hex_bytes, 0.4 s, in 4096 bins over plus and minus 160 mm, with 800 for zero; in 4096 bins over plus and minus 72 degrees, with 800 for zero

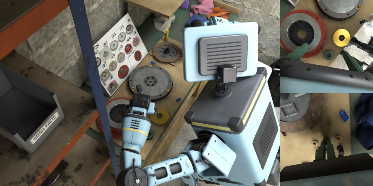R 330 1193 1145, 0 100 0, 54 0 84, 7. L 12 1065 629, 4 94 34, 99 0 -11, 110. Base. Camera 1237, 0 82 57, 100 0 0

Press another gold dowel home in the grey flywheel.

80C7FC718800800800FFF800800800800800800000800800800
